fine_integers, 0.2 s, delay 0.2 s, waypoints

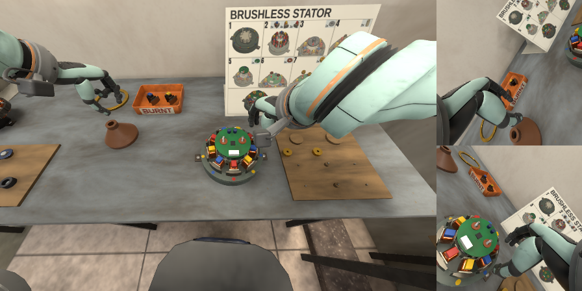R 429 -71 969, 0 -1 -100, 96 28 0, 47, tips 12 9 104, 20 67 106, 5 70 105. L 466 273 1002, 0 0 -100, -96 26 0, 16, tips 13 -19 104, 13 -59 105, 6 -36 62. Base. Head 3 41. Camera 213 7 1234, 54 4 -84, 6 -100 -1
42901,-7130,96865,18750,25093,-123,4723,1241,851,10442,1998,6672,10551,543,6996,10548,46584,27299,100213,19062,-24951,23,1607,1315,-1887,10428,1294,-5890,10522,551,-3618,6196,0,0,0,587,7212

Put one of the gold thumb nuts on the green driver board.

42964,-12194,95252,15816,27102,-11,3922,1241,1351,10442,1998,6272,10551,543,6496,10548,46547,27296,100156,19074,-24952,-18,1616,1353,-1912,10388,1291,-5866,10522,549,-3701,6160,-45,-27,3,589,7225
